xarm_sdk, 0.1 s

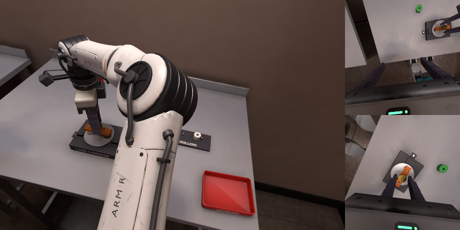R 495 9 967, 0 0 -100, 90 43 0, 39. L 381 269 1146, 0 0 -100, 0 -100 0, 128. Base. Camera 126 -269 1470, 69 7 -72, 21 -97 10
right.set_servo_cartesian([495.2, 8.5, 967.3, 179.9, 0.0, 115.2])
right.set_gripper_position(257)
left.set_servo_cartesian([381.2, 269.2, 1146.5, -180.0, 0.0, 0.1])
left.set_gripper_position(850)
base.move(0.0, 0.0, 0.0)

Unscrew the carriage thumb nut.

right.set_servo_cartesian([495.2, 8.6, 967.3, 179.9, 0.0, 89.2])
right.set_gripper_position(131)
left.set_servo_cartesian([381.2, 269.2, 1146.6, -180.0, 0.0, 0.1])
base.move(-0.2, 0.0, 0.0)
